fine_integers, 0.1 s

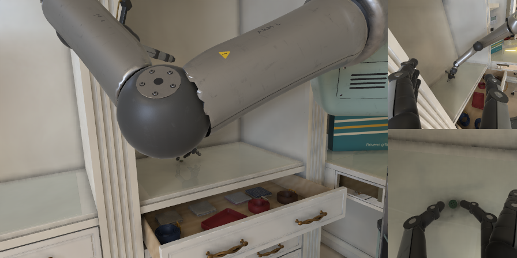R 714 -555 207, 53 -37 -77, -55 -84 3, 29, tips 0 -24 145, 23 103 129, 0 23 147, -23 103 129. L 549 56 703, -4 -100 -8, -93 7 -37, 126, tips 0 76 145, 23 -74 147, 0 -74 147, -23 -74 147. Camera 190 712 627, 33 -92 -19, -94 -33 -4
71440,-55485,20663,26499,-7759,9527,2932,0,-2433,14478,2303,10298,12887,0,2269,14659,-2303,10298,12887,54931,5571,70301,10143,-15673,14029,12610,0,7576,14485,2303,-7410,14652,0,-7410,14652,-2303,-7410,14652

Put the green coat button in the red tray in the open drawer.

71420,-55399,20110,26494,-7751,9523,2979,0,-2445,14474,2303,10294,12892,0,2341,14606,-2303,10295,12892,54941,5576,70335,10132,-15676,14044,12610,0,7576,14485,2303,-7410,14652,0,-7410,14652,-2303,-7410,14652
